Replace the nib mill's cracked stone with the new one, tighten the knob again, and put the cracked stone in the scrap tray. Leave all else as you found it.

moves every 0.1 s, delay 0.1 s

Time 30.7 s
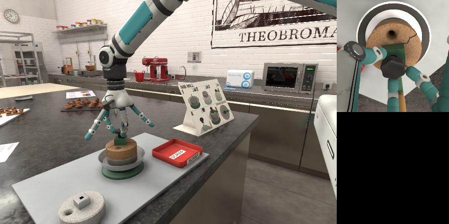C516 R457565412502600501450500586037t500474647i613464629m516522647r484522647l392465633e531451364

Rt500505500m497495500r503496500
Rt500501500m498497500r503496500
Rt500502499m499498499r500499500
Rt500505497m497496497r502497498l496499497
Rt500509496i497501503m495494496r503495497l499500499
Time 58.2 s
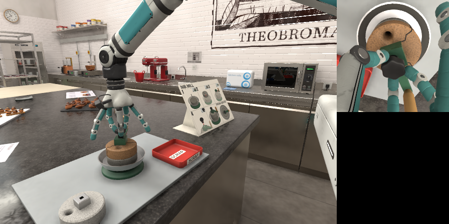C516 R457564412501600501469499595034t500477648i589471645m515521647r486521647l407469644e531451364

Rt500499500
Rt500495500i502500499m503504500r497503500l499500499
Rt500493499i512496493l490497493
Rt500495499i515495491m502502500l485495490
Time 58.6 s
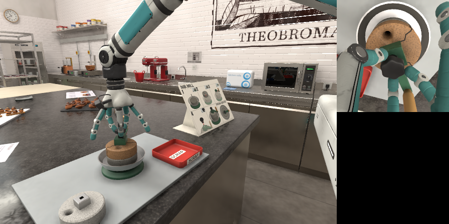C516 R457564412502600501469499595041t500472647i592470644m517523647r484523647l405469642e531451364

Rt500498499i515495490
Ri512496491l490497492
Rt500501500i509497493r500500499l494498495
Ri506498495
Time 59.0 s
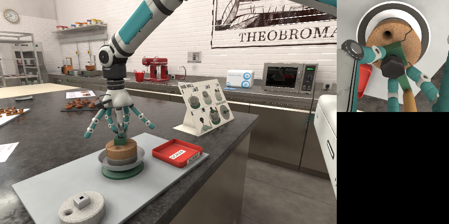C516 R457564412502600501469499595044t500470646i609464632m518524647r483524647l391464633e531451364

Ri503499497l496499496
R502499500i501500499l498500498
Ri503499497l499500499
Ri503499498
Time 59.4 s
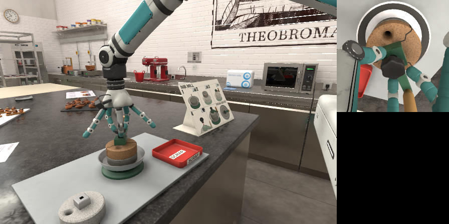C516 R457564412502600501469499595043t500470647i610464632m518524647r483524646l388464629e531451364

R501499500500504500500i503499497
R501499500500511500500
R502499500500515501500i501500499
R502499500500517501500
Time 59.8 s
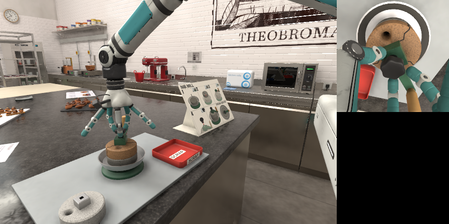C516 R457564412501600501483499598043t500470647i613463629m518524647r483524646l387464629e531451364

R502499501500517500500
R501499501500517500500
R501499500500517501500
R502499500500517501500
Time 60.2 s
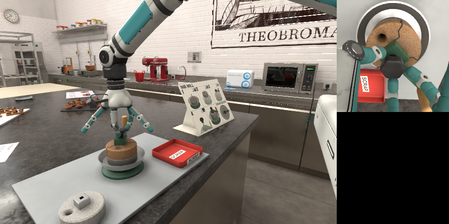C516 R457564412501600501509499600043t500470647i613463629m518524647r483524646l387464629e531451364

R502499500500517500500
R502499500500516500500
R501499500500516501500
R501499501500517501500
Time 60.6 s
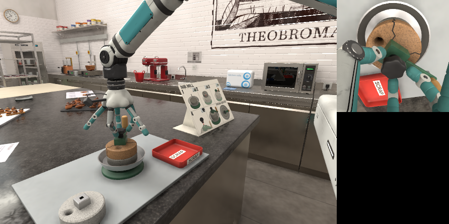C516 R457565412501600500534499594043t500470647i613463629m518524647r483524646l387464629e531451364

R502499501500517501500
R502499500500517500500
R502499500500517500500
R501499500500517501500
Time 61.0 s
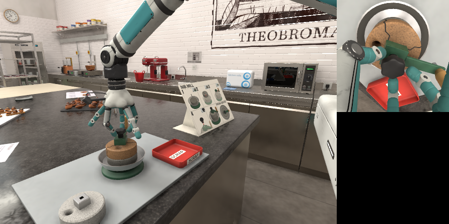C516 R457565412501600500558499581043t500470647i613463629m518524647r483524646l387464629e531451364

R501499500500513501500
hold
hold
Rt500502500m498498499r500499500
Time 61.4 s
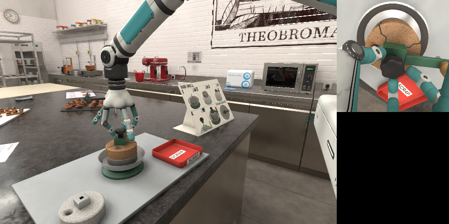C516 R457565412500600500567500574043t500471647i613463629m518524647r483524646l387464629e532451364

Rt500505500m496495499r502496500
Rm496496500
Rt500505500m497496500r503497500
Rt500505500m497496500r503497500
Rt500500499m499498500r503497500
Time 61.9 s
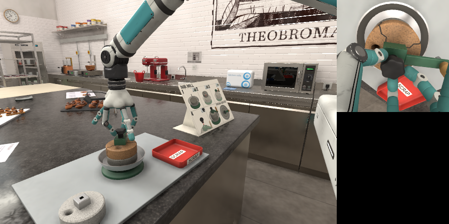C516 R457565412500600500567500574034t500475647i613463629m514520647r485521646l387464629e532451364

Rt500499499m500500499r502496500
Rt500504498m498497498r501498499
Rt500509497i496501504m496495497r502497497l504501504
Rt500508498i494502505m497495498r502498498l506502505
Ri494502505l506502505
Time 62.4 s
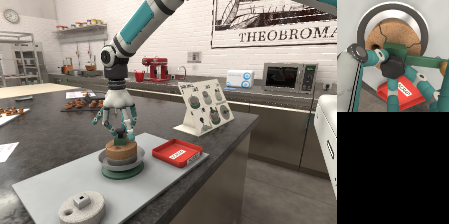C516 R457565412500600500567500574031t500476647i610464632m514519646r486519646l390464632e532451364

Ri494502505l506502505
Ri494502505l506502505
Ri494502505l506502505
hold
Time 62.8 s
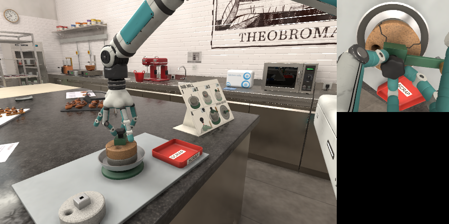C516 R457565412500600500567500574031t500476647i603467638m514519647r486520646l397467638e532450364

Ri498501501m497495498l501500501
Rr502497498l499500499
hold
Rt500507497i497501502r502496498
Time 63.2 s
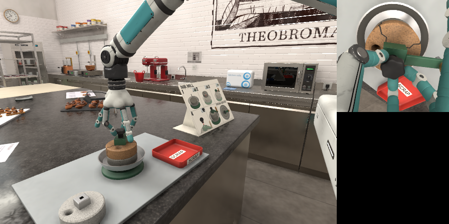C516 R457565412500600500567500574031t500476647i600468639m514519647r486519646l400468640e532450364

Ri495501503
R502499500500499500500l497499498
R502499500500494500500i496501502
R502499500500488500500i497501502l497499498
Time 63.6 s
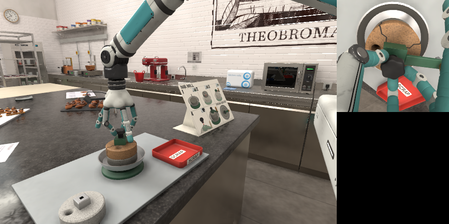C516 R457565412500600500564500577031t500476647i596469642m513519647r486519646l400468640e532450364

R502499500500485500500i497501502m497494498r503496499
R502499500500485500500i497501501m497494497r503496498
R502499500500485500500i498501501l501500500
R501499500500485500500
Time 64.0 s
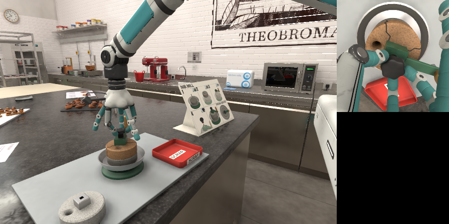C516 R457565412500600500545500589031t500476647i592470644m513519647r486519646l399467639e532450364

R501499500500485500500i499500500
R502499500500485500500l504501502
R502499500500485500500l506502503
R501499500500485500500
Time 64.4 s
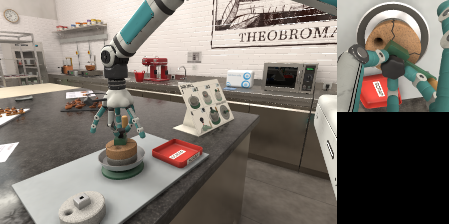C516 R457565412500600500523500597031t500477647i591470644m513519647r486519646l403469641e532450364

R501499500500485500500l506502503
R502499500500485500500
R502499500500485500500
R501499500500485500500
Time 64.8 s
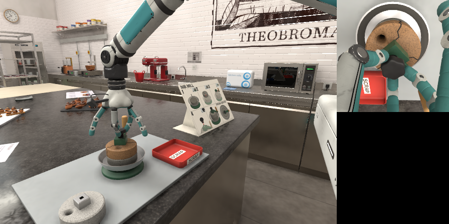C516 R457565412500600500500500600031t500477647i591470644m513520647r486519646l409470644e532450364

R501499500500485500500
R502499500500485500500
R502499500500485500500
R502499500500486500500
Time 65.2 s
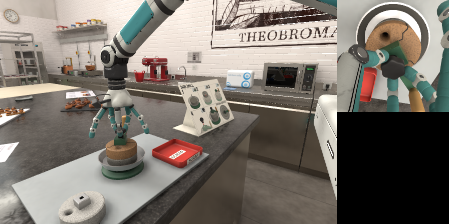C516 R457565412500600500476500597031t500477647i591470644m513520647r486519646l409470644e532451364

R502499500500492500500
hold
hold
R501499500500497500500
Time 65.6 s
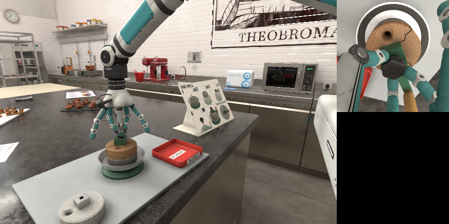C516 R457565412500600500470500595031t500477647i591470644m513520647r486519646l409470644e532451364

R501499500500484500500
R502499500500471500500r504496498
R502499500500466500500t500505498i502500500m498495498r503498498l499500500
R502499500500464500500t500506497i503500499m498494498r504497498l498499499
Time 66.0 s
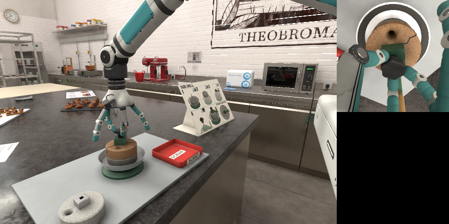C516 R457565412500600500437500578031t500477647i591470644m513520647r486520646l409470644e532451364

R501499500500464500500i501500499r504496498
R501499500500464500500t500507497i499500500m497493497l501500500
R501499500500464500500i498500501l502501501
R502499500500464500500i498501501r504495497
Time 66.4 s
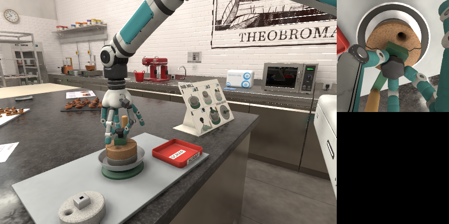C516 R457564412500600500406500533031t500477647i592470643m514520647r487520646l408470644e531451364

R502499500500464500500i498501501l502501501
R502499500500465500500
R501499500500465500500
R501499500500464500500
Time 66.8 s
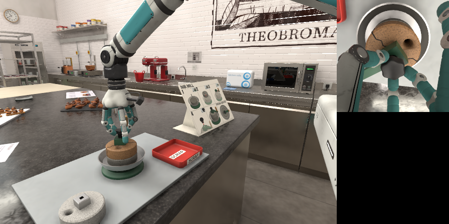C516 R457564412500600500402500479031t500477647i590471644m514520647r486520646l410470644e532451364

R501499500500464500500
R501499500500464500500
R501499500500506500500
hold
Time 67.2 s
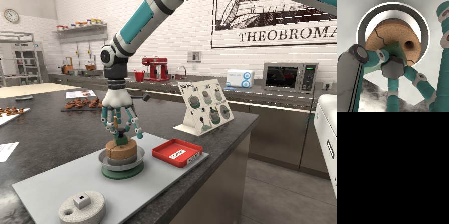C516 R457564412500600500412500452031t500477647i590471644m514519647r487520646l410470645e531451364

hold
R502499500
hold
Rt500505498i499500501m496496498r502496498
Rt500502499i499500500m499498499r501499499
Rt500499500i500500499m501500500r500501500
Ri501500500m501500500
R501499500t500499500i501500500m501501500r499501500
Rt500499500
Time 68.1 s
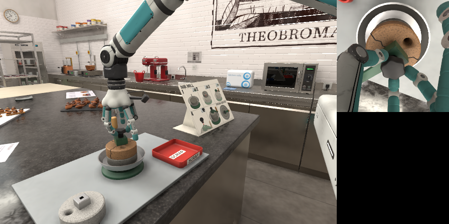C516 R457564412500600500409500458035t500475647i591471644m515520647r486521646l410471645e531451364

Rt500497500m502503500r498502500
Rt500496500r498502500
Ri506498497l493498497
Ri513496492l487496493
Ri515495490r499500501l487496492
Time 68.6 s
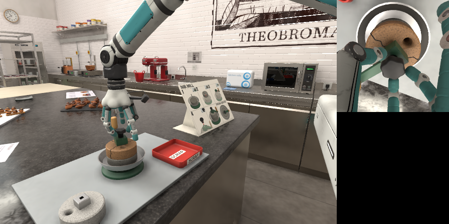C516 R457564412500600500409500458041t500471647i593470643m517523647r485523646l406470643e531451364

Ri514495490l488496491
Ri511496492r499500500l489496491
Rl491497493
Ri504499497
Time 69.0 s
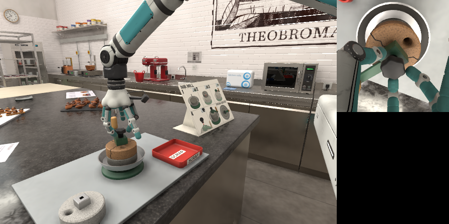C516 R457564412500600500409500458041t500471647i610464631m517523647r484523647l391465633e531451364

Rl498499498
R502499500500502500500
R502499500500513500500
R502499500500525500500l497499497
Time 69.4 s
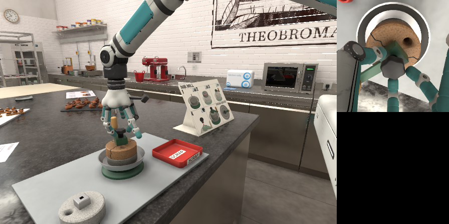C516 R457564412500600500408501462042t500471647i612464630m517523647r483523646l390464631e531451364

R501499500500529500500
R501499500500530500500
R501499500500530500500
R502499500500530500500l498500498
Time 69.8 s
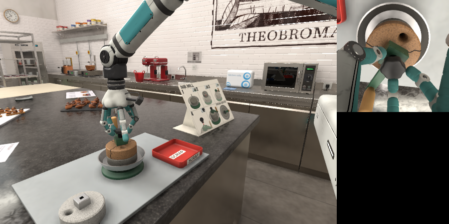C516 R457564412501600500400501506042t500471647i612464630m517523647r483523646l388463630e531451364

R502499500500530500500
R502499500500530501500
R502499500500528501500
R502499500500517500500
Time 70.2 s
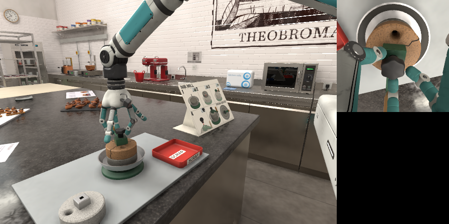C516 R457565412500600500413500550042t500471647i612464630m517523647r483523646l389464631e532451364

Rl497499497
hold
hold
R501499501l498499498
hold
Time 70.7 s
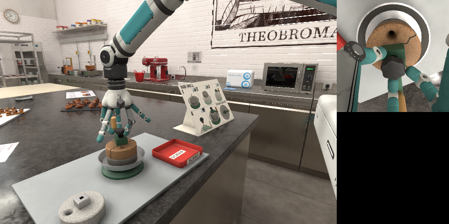C516 R457565412501600500418500558042t500471647i612464630m517523647r483523646l388464630e531451365

hold
hold
Rt500505499m497497499r501498500
Rt500506499m496495499r502496500
Rt500506500m496496500
